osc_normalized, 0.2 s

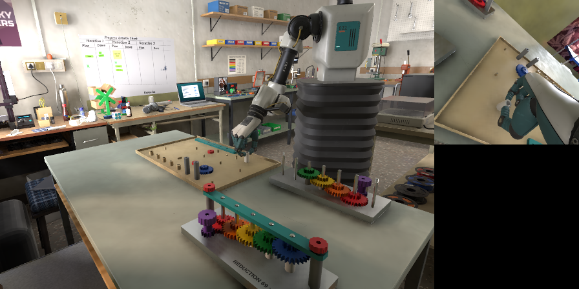R 406 -388 849, 0 0 -100, 72 -69 0, 4, tips 18 33 106, 18 59 108, 6 45 64, -10 42 57, -22 41 52. Base. Camera 1265 -348 1160, -94 -16 -30, -16 99 -3

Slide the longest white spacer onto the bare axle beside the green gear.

[0.001, 0.000, 0.084, 0.000, 0.000, 0.000, 0.99, 0.000, 0.000, 0.000, 0.000, 0.000, 0.000, 0.000, 0.000, 0.000, 0.000, 0.000, 0.000, 0.000, 0.000, 0.000, 0.000, 0.000, 0.000]
